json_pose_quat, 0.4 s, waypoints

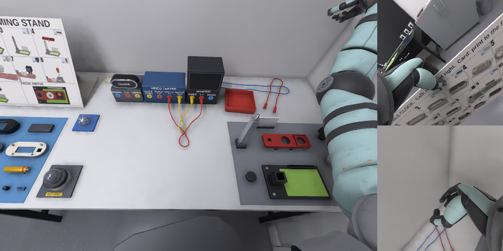R 611 -615 1100, 62 36 -70, 11 -92 -37, 12, tips 14 22 90, 15 56 91, 5 37 63. L -127 629 769, 0 -1 -100, -1 -100 1, 0, tips 12 -38 104, 17 -48 105, 2 -47 105. Base. Head -14 46. Camera 154 -25 1318, 55 -17 -82, -24 -97 4
{"right": {"position": [0.611, -0.615, 1.100], "rotation": [0.197, -0.921, 0.010, -0.335], "gripper": 0.012, "thumb": [0.014, 0.022, 0.090], "index": [0.015, 0.056, 0.091], "middle": [0.005, 0.037, 0.063]}, "left": {"position": [-0.127, 0.629, 0.769], "rotation": [0.005, 1.000, -0.003, -0.002], "gripper": 0.000, "thumb": [0.012, -0.038, 0.104], "index": [0.017, -0.048, 0.105], "middle": [0.002, -0.047, 0.105]}, "base": [0.000, 0.000, 0.000], "head": [-0.250, 0.798]}

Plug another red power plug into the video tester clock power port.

{"right": {"position": [0.611, -0.611, 1.102], "rotation": [0.195, -0.922, 0.010, -0.335]}, "left": {"position": [-0.127, 0.632, 0.768], "rotation": [0.006, 1.000, -0.002, -0.002], "thumb": [0.017, -0.064, 0.089], "index": [0.016, -0.030, 0.096], "middle": [0.004, -0.037, 0.099]}, "base": [-0.001, -0.001, 0.000]}
